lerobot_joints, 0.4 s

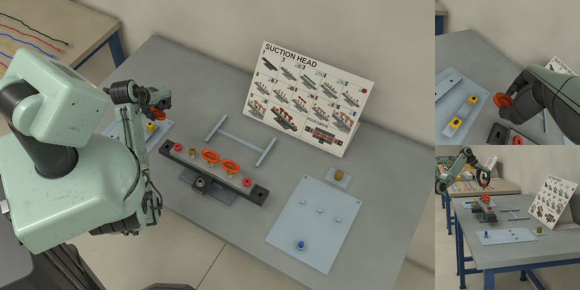R joints -72 20 111 -24 -100 30, 319 517 183, 0 1 -100, 86 51 1, 13, tips 19 35 148, 21 79 150, 8 54 76, -13 51 68. Torso joints 730. Base. Camera 104 -464 1326, 24 54 -81, 89 -45 -4
{"j1.pos": -71.9, "j2.pos": 20.2, "j3.pos": 111.0, "j4.pos": -23.8, "j5.pos": -100.2, "j6.pos": 30.4, "grip.pos": 11, "thumb_x.pos": 19.3, "thumb_y.pos": 34.5, "thumb_z.pos": 148.3, "index_x.pos": 20.8, "index_y.pos": 78.6, "index_z.pos": 149.8, "middle_x.pos": 8.0, "middle_y.pos": 54.1, "middle_z.pos": 75.6, "ring_x.pos": -13.4, "ring_y.pos": 51.4, "ring_z.pos": 67.8, "t1.pos": 730.0, "forward.pos": 0.0, "left.pos": 0.0, "turn_left.pos": 0.0}

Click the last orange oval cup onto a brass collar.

{"j1.pos": -63.3, "j2.pos": 12.5, "j3.pos": 125.5, "j4.pos": -19.8, "j5.pos": -104.8, "j6.pos": 21.7, "grip.pos": 0, "thumb_x.pos": 21.6, "thumb_y.pos": 58.7, "thumb_z.pos": 140.3, "index_x.pos": 24.4, "index_y.pos": 55.1, "index_z.pos": 141.8, "middle_x.pos": 8.0, "middle_y.pos": 53.3, "middle_z.pos": 76.1, "ring_x.pos": -13.4, "ring_y.pos": 50.5, "ring_z.pos": 68.3, "t1.pos": 730.0, "forward.pos": 0.0, "left.pos": 0.0, "turn_left.pos": 0.0}
